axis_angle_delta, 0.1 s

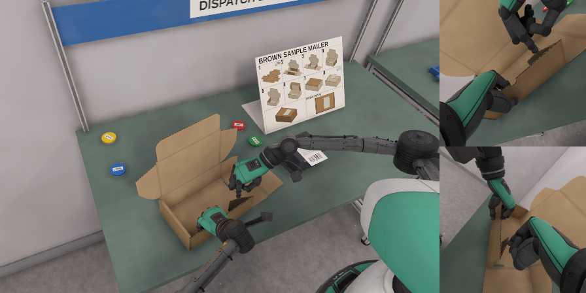R 475 -52 965, 3 19 -98, 24 95 19, 0, tips 21 44 81, 17 50 125, 6 43 74, -10 40 66, -22 39 60. L 437 59 913, 11 -1 -99, -99 5 -11, 0, tips 15 -41 123, 20 -53 126, 5 -52 124, -13 -50 122, -28 -49 109. Base. Camera 53 371 1834, 53 -41 -74, -55 -83 7

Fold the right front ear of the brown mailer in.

right position: 1.4 -1.4 0.7; rotation: 0.58 -0.56 -0.59 4.2; thumb: 0.0 0.0 0.0; index: 0.0 -0.1 -0.1; middle: 0.0 0.0 0.0; ring: 0.0 0.0 0.0; little: 0.0 0.0 0.0
left position: 0.0 0.0 -0.8; rotation: 0.28 0.86 0.42 0.6; thumb: 0.5 -3.2 -1.7; index: 0.0 2.1 -1.0; middle: 0.0 0.7 -0.4; ring: 0.1 0.5 -0.2; little: 0.0 0.0 0.0
